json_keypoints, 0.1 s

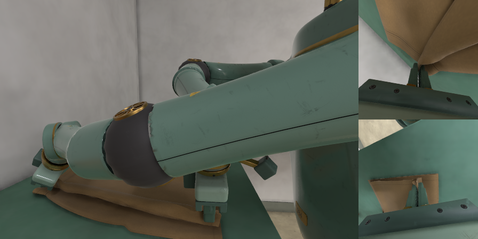R 346 67 32, 3 -34 -94, -8 94 -34, 4. L 787 -10 32, 66 -40 -64, -7 82 -57, 4. Base. Camera 328 430 259, 20 -97 -12, -98 -20 -1
{"right": {"points": [342.8, 107.9, 145.2, 347.4, 55.9, 36.5, 345.5, 78.0, 28.4]}, "left": {"points": [708.7, 37.1, 108.7, 786.5, -0.5, 24.5, 788.2, -20.4, 38.5]}, "base": [0.0, 0.0, 0.000]}

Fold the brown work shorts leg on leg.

{"right": {"points": [343.2, 105.4, 147.4, 347.5, 55.1, 38.1, 345.9, 73.8, 31.3]}, "left": {"points": [709.1, 36.6, 109.5, 787.2, -2.8, 26.8, 788.6, -19.1, 38.3]}, "base": [0.0, 0.1, 0.000]}
